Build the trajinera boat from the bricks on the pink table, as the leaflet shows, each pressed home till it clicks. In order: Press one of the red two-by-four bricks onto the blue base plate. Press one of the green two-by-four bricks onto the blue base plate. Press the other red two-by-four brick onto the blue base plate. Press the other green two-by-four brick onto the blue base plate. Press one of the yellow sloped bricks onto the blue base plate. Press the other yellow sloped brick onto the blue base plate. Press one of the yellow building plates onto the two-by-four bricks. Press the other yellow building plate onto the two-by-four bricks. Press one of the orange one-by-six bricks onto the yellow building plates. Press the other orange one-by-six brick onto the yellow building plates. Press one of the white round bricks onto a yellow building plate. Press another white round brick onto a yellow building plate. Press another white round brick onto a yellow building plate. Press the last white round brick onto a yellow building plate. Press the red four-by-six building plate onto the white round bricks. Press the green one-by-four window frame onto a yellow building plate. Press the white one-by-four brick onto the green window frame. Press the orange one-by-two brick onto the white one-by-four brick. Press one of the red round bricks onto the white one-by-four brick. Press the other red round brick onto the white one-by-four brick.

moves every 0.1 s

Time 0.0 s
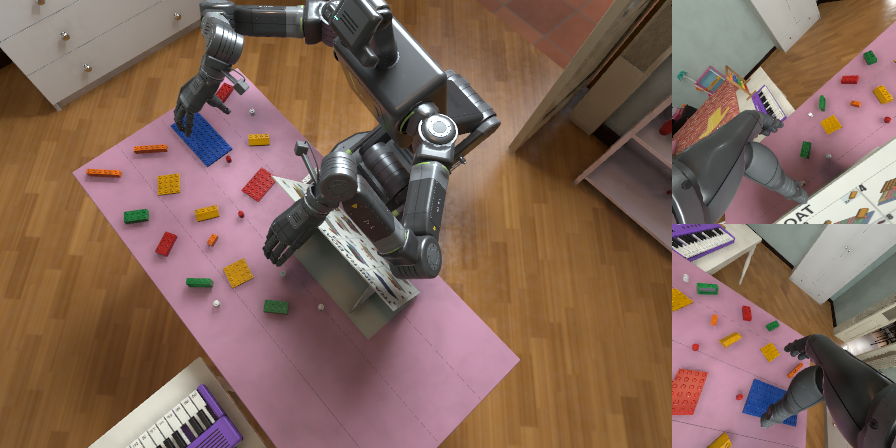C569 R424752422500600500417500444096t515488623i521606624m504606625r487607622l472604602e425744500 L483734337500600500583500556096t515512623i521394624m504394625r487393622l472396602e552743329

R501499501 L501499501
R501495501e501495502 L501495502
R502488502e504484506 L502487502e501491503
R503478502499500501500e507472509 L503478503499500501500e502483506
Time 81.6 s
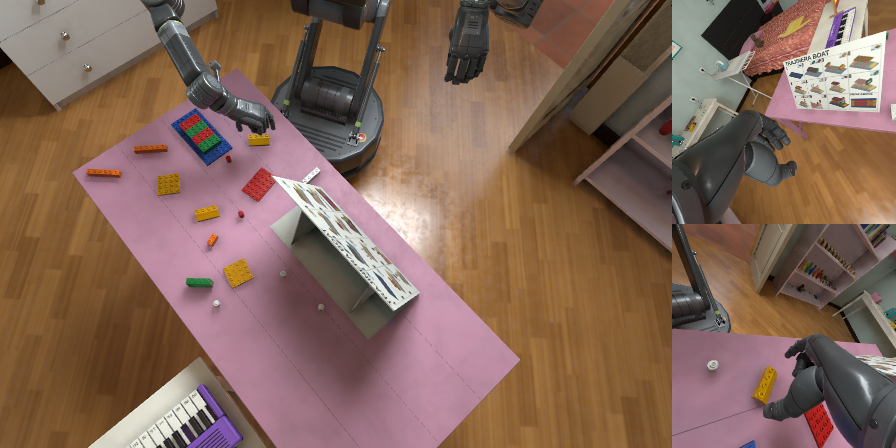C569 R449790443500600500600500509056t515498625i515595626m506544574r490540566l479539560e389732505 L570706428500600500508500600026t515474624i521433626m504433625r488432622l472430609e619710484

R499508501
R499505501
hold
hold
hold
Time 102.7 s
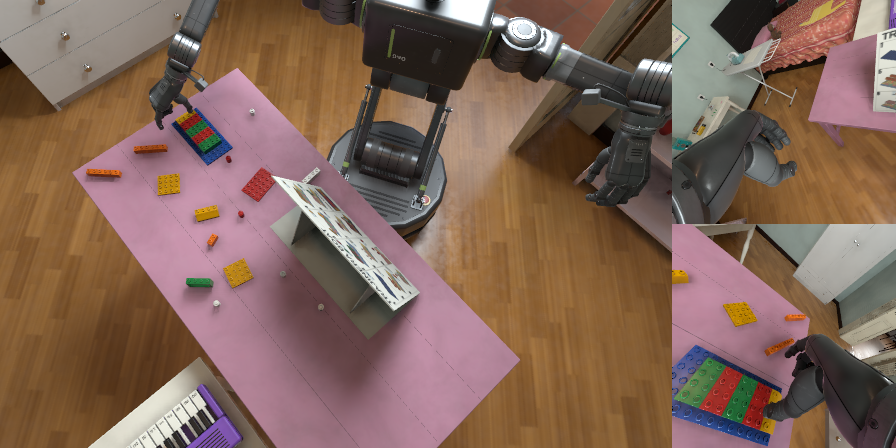C569 R389787445500600499421499439056t515498624i515595625m506543574r490540565l479540559e439717532 L636705355500600500506500600026t515474624i521433626m504433625r488432622l472430609e684710412

R499494442500509500500
R503497443500509500500
R507498444500509500500
R511499445500508500500
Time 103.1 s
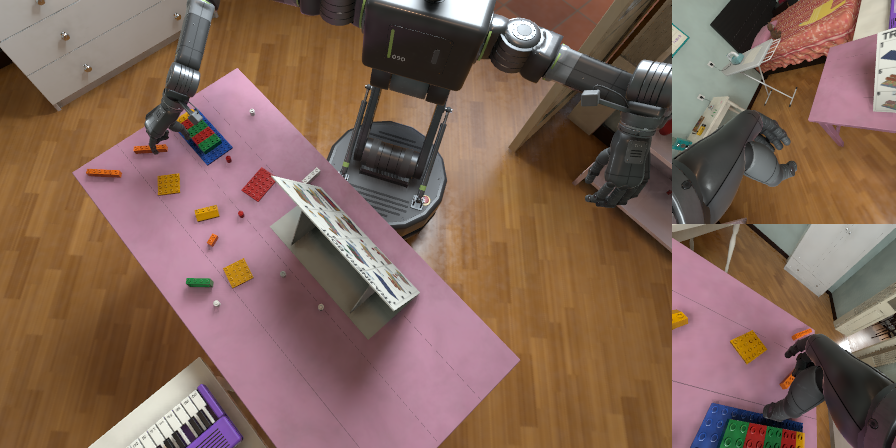C569 R390786422500600499414500449056t515498624i515595625m506543574r490540566l479539559e429715512 L635705355500600500506500600026t515474624i521433626m504433625r488432622l472430609e684710411

R515499446500508500500
R520500447501508500500
R523499448501508501500e495496443
R527499449500508501500e499495444
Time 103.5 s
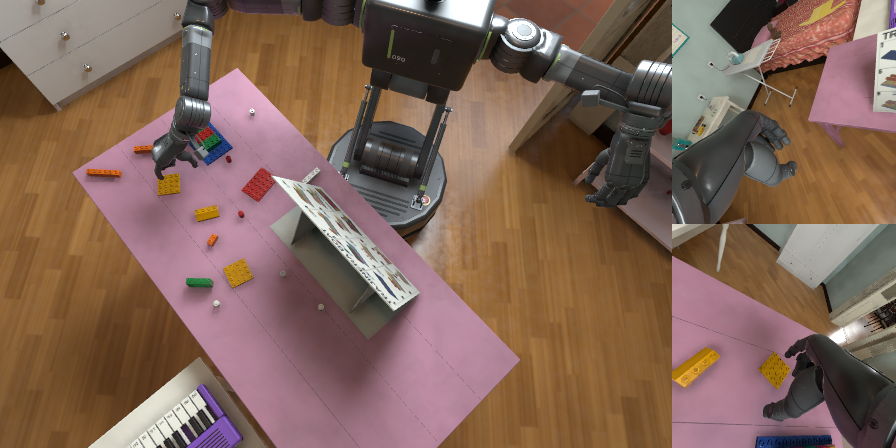C569 R398786401500600500409500459056t515498624i515595625m506543574r490540566l479539559e426714490 L635706355500600500506500600026t515474624i521433626m504433625r488432622l472430609e684711411

R529498452500508501500
R532500456500508500500
R533501460500508500500
R529504468500506500500
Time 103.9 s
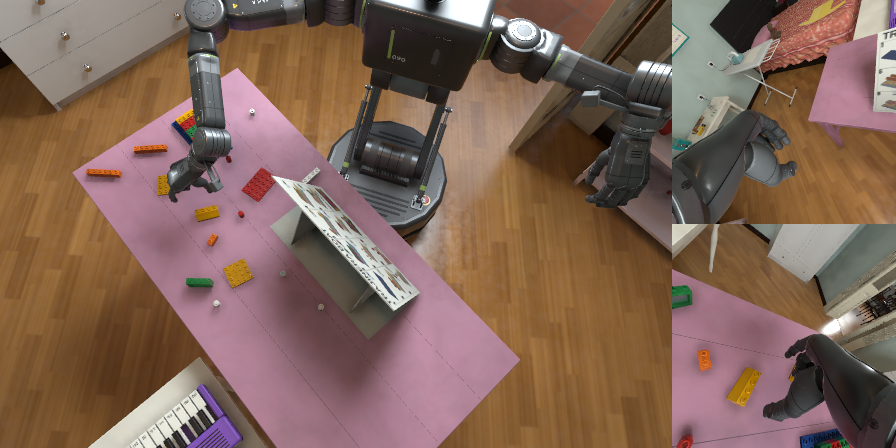C569 R411787384500600500405500470056t515498624i515595625m506543574r490540566l479539559e428714469 L636706354500600500506500600026t515474624i521433626m504433625r488432622l472430609e684711411

R523509477500504500500
R514512487
R506512496500501500500e504502488
R501508500
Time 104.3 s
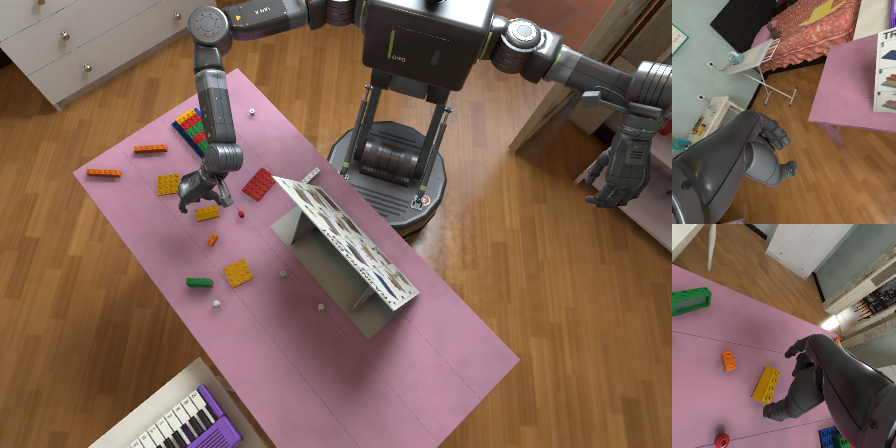C569 R416791379500600500404500473056t515498624i515595625m506543574r490540566l479539559e430716460 L636706354500600500506500600026t515474624i521433626m504433625r488432622l472430609e684711411

R500504501
hold
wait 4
R500499502
R500499503
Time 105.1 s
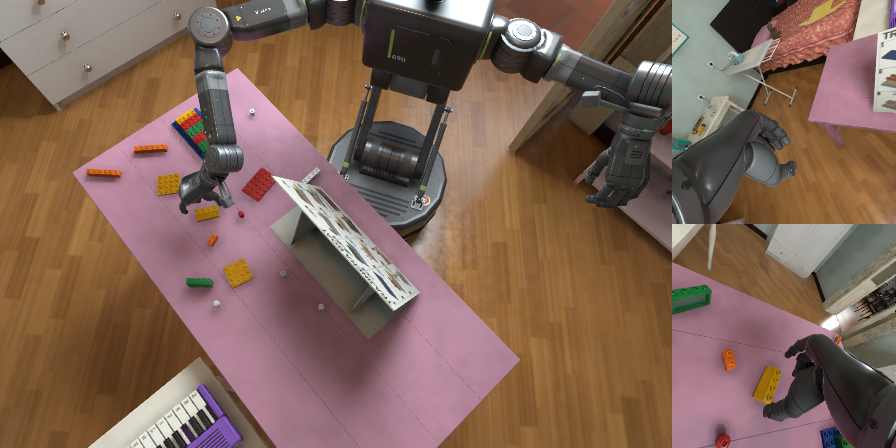C569 R416792379500600500404500472056t515498624i515595625m506543574r490540566l479539559e431716460 L636706354500600500506500600026t515474624i521433626m504433625r488432622l472430609e684710412

hold
hold
hold
R500504502
R500511503
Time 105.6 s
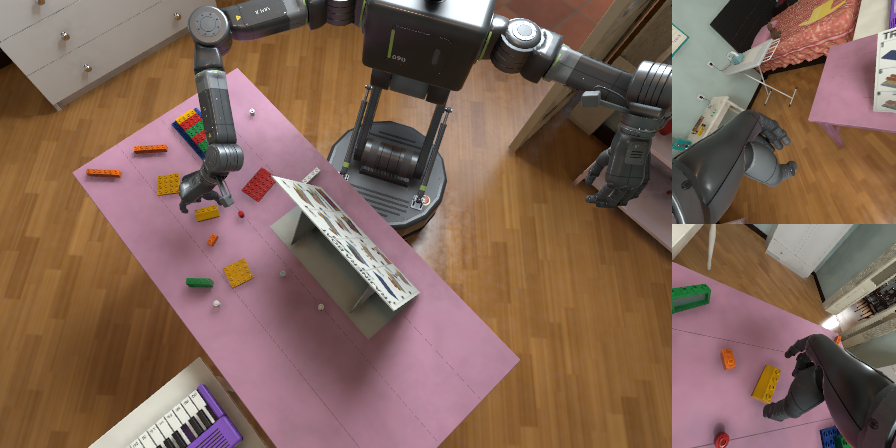C569 R416793380500600500404500472056t515498624i515595625m506543574r490540566l479539559e430716460 L636706354500600500506500600026t515474624i521433626m504433625r488432622l472430609e684710412

R500517503
R500518502499499500500
R501516502
R500512502
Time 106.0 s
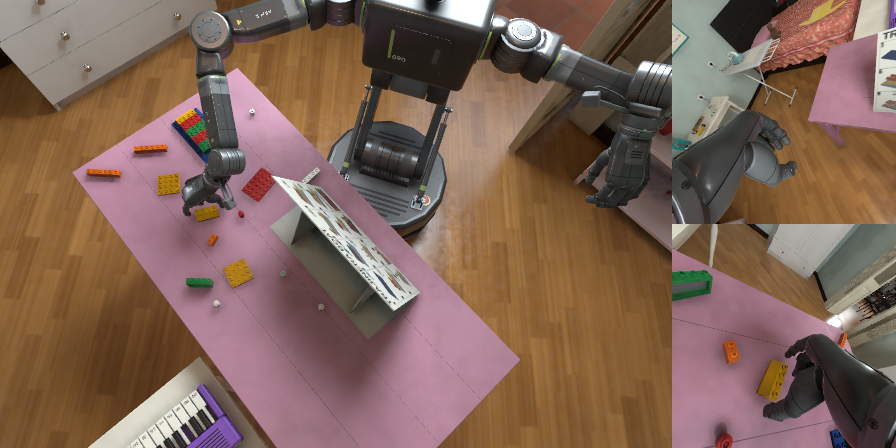C569 R416800380500600500404500472056t515498624i515595625m506543574r490540566l479539559e431719460 L636706354500600500506500600026t515474624i521433626m504433625r488432622l472430609e684710412

R500507501500500500500
R500503500
hold
R500499501
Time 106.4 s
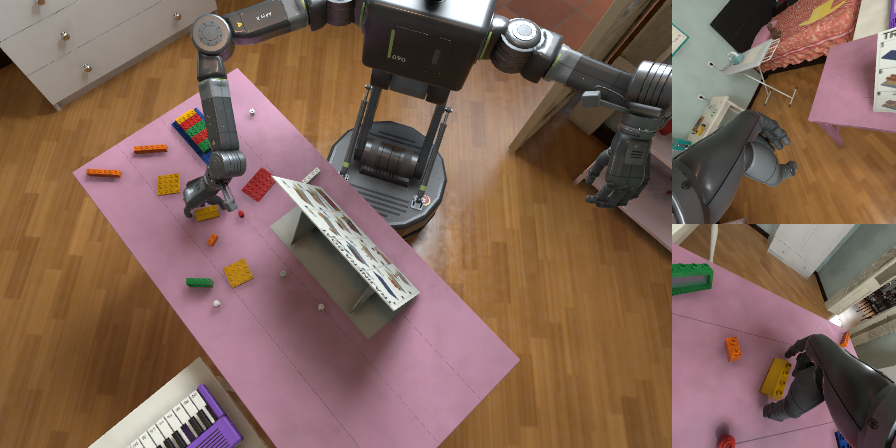C569 R416802380500600500404500471056t515498624i515595625m506543574r490540566l479539559e431720459 L636706354500600500506500600026t515474624i521433626m504433625r488432622l472430609e684710412

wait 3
Rt500505500i500495500
hold
Rt500505500i500495500
Rt500505500i500495500
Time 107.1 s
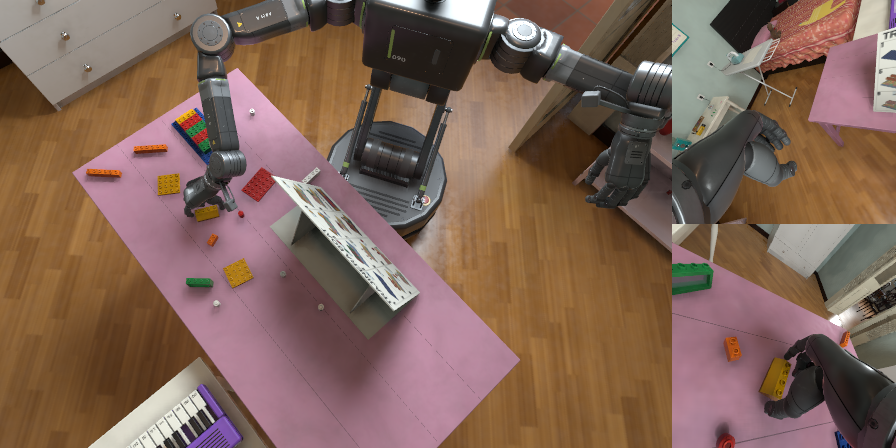C569 R416802380500600500404500471048t516503624i515590625m506543574r490540566l479539559e431720459 L636706354500600500506500600026t515474624i521433626m504433625r488432622l472430609e684710412

Rt500505500i500495500
Rt500505500i500495500
Rt500504500i500495500
Rt500504500i500495500
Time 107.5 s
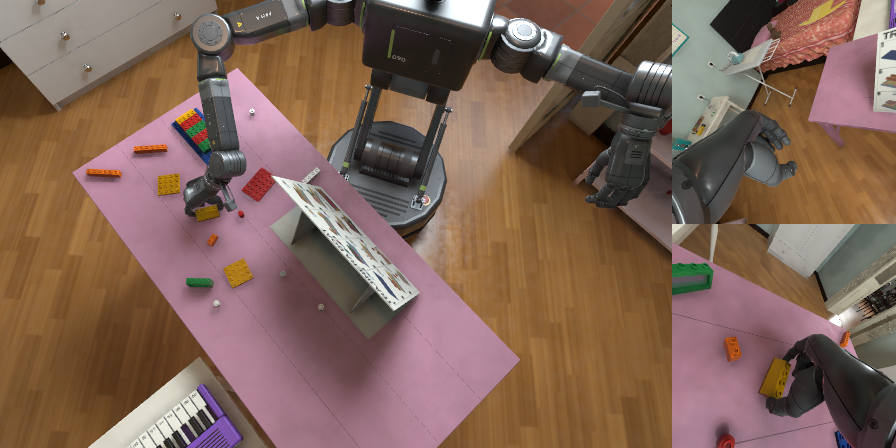C569 R416802380500600500404500472041t516508624i515584625m506543574r490540566l479539559e431720459 L636706354500600500506500600026t515474624i521433626m504433625r488432622l472430609e684710412

R500496501t500506500i500494500
R500490501t500519498i501482498m500500497r500501498l500500498
R500481500t502531495i503470494r500500497
R500472500t502533494i503467493m500500497r500500497l501500497
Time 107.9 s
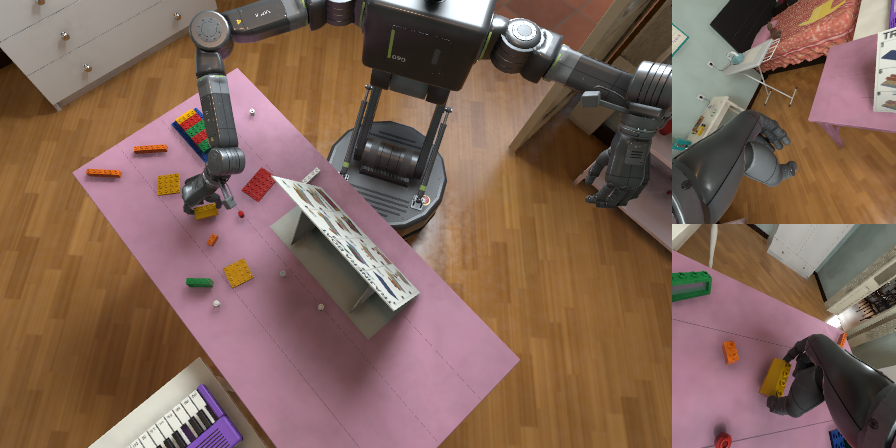C569 R416797380500600500404500472038t515510624i515582625m506543572r490540564l479540557e431719460 L636706354500600500506500600026t515474624i521433626m504433625r488432622l472430609e684710412

R500474501t502535493i504465492m500500497r500500497e498488504
R500485501m500500497r500500497l501500498
Ri504466492m500500497r500500497l500500498
Rm500500497r500500497l500500498
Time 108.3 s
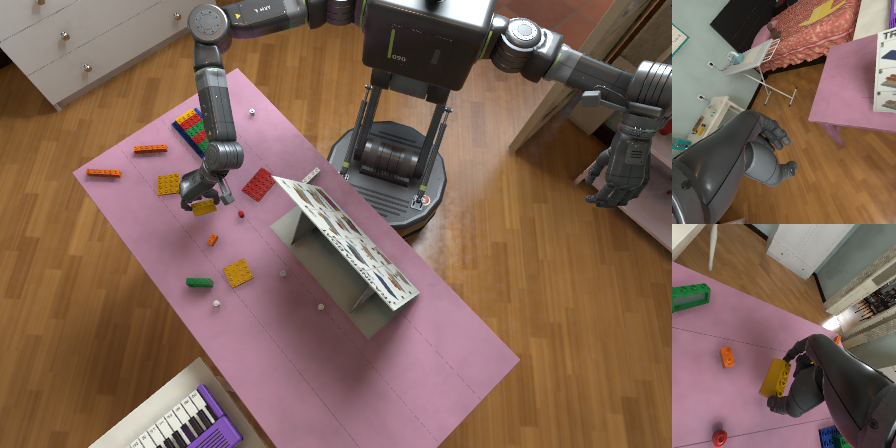C569 R416792380500600500404500472037t515510624i515582625m506543568r490540560l479540554e430716462 L636706354500600500506500600026t515474624i521433626m504433625r488432622l472430609e685710412

hold
R500498501m500500497r500501497l500501498
R500493503
R498487507500499500500
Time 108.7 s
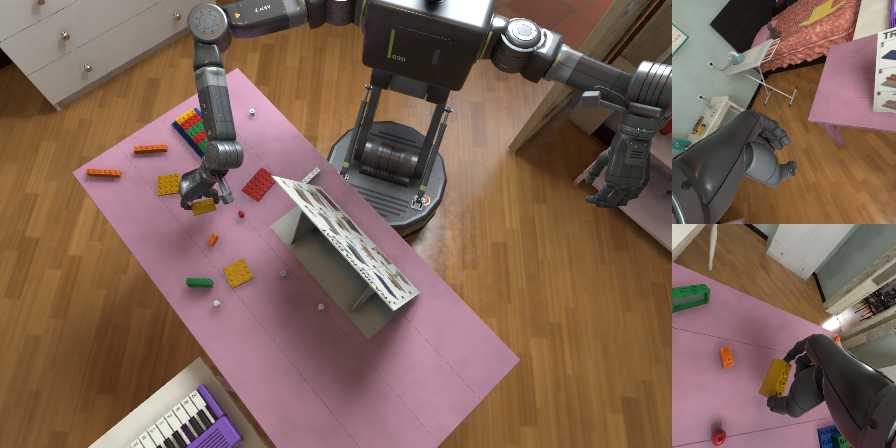C569 R416791381500600500404500471037t515510624i514582625m506543565r490541557l479541552e430715462 L636706354500600500506500600026t515474624i521433626m504433625r488432622l472430609e685710412

R494484519500495500500m500501498r499501499l500501499
R490484532500492500500
R489489543500490500500
R492494549500489499500m500501499r500502499
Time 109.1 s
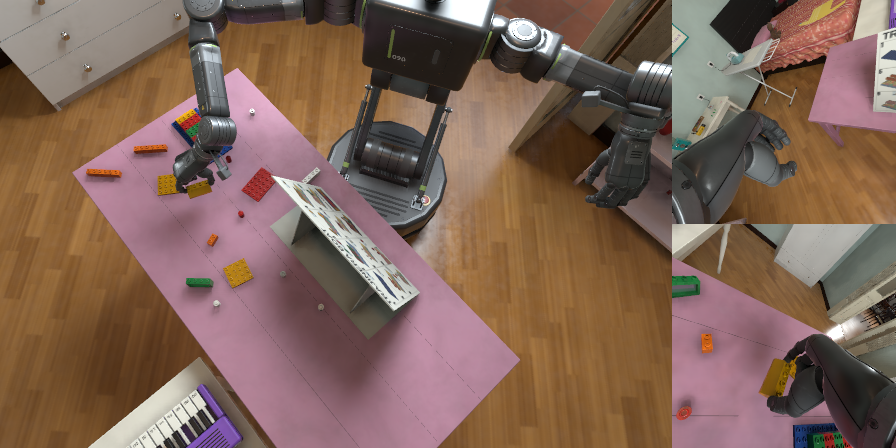C569 R412786394500600500408500461038t515510624i514582625m506545563r490542557l478541551e426714477 L636706354500600500506500600026t515474624i521433626m504433625r488432622l472430609e685710412

R496498551500488499500
R500499552500487500500
R504499551500487500500
R508500551500487499500
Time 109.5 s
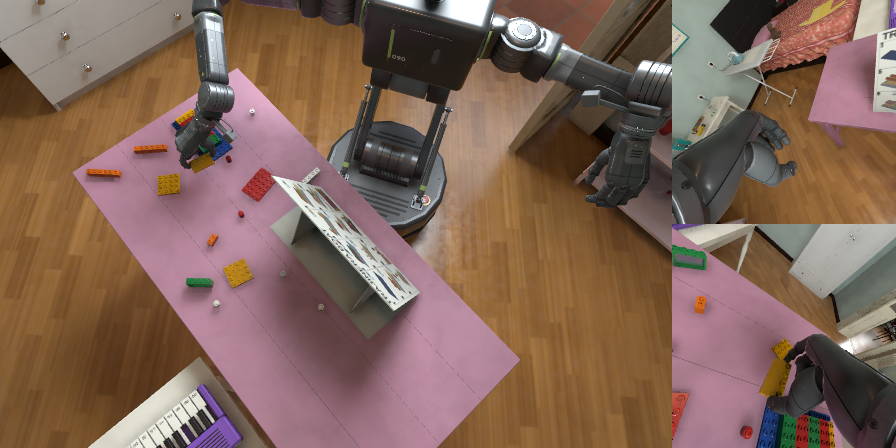C569 R412785414500600500416500445038t515510624i514582625m506545562r490543556l478542551e427715501 L636705355500600500506500600026t515474624i521433626m504433625r488432622l472430609e685710412

R512502547500488499500
R514506540500489500500e515505547
R512511529500492500500e511505532
R508515517500495500500e506503517
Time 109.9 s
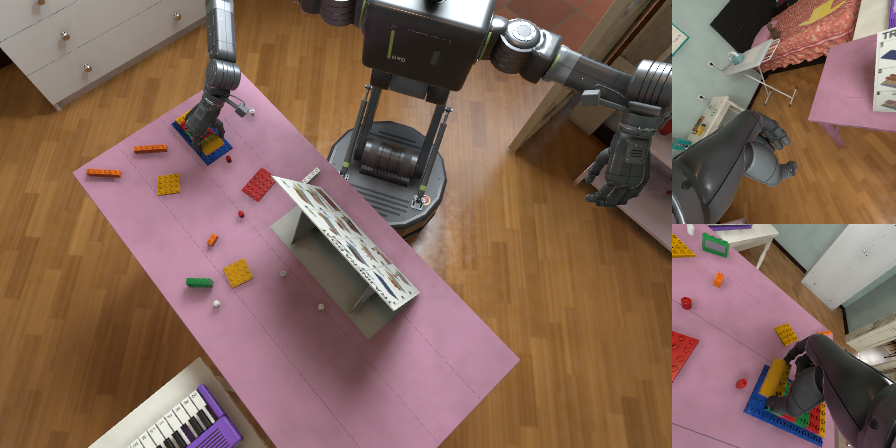C569 R417788429500600500424500435038t515510624i514582625m506545562r490543556l478541551e432716520 L636705355500600500506500600026t515474624i521433626m504433625r488432622l472430609e684711411

R504514508e502501505
R501512503501499499500
R499507500
R500503499
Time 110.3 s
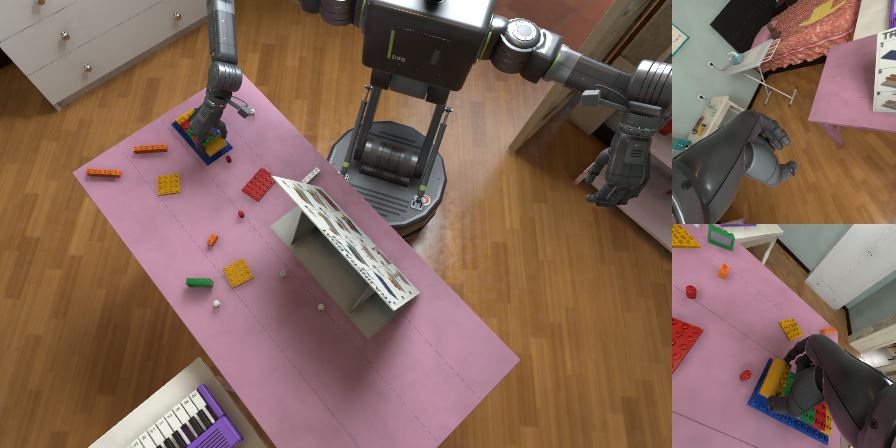C569 R418793430501600500425501433038t515510624i514582625m506545562r490543556l478542551e433716521 L636705355500600500506500600026t515474624i521433626m504433625r488432622l472430609e684711411

hold
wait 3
R500500499
hold
R500500499
